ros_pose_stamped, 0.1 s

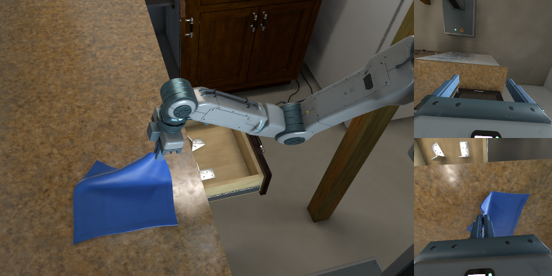R 622 -391 292, 22 -6 -97, -4 100 -7, 4. L 451 378 523, 0 0 -100, 0 100 0, 110. Camera 722 227 1143, -21 -59 -78, -96 27 6
right_pose: {position: {x: 0.6217, y: -0.3912, z: 0.2915}, orientation: {x: -0.024, y: 0.993, z: -0.032, w: 0.111}}
right_gripper: {position: 0.0044}
left_pose: {position: {x: 0.4512, y: 0.3785, z: 0.5235}, orientation: {x: 0.000, y: -1.000, z: 0.000, w: 0.001}}
left_gripper: {position: 0.1100}

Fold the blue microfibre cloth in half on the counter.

right_pose: {position: {x: 0.6205, y: -0.3767, z: 0.2983}, orientation: {x: -0.024, y: 0.992, z: -0.033, w: 0.117}}
right_gripper: {position: 0.0000}
left_pose: {position: {x: 0.4510, y: 0.3785, z: 0.5235}, orientation: {x: -0.001, y: -1.000, z: 0.000, w: 0.000}}
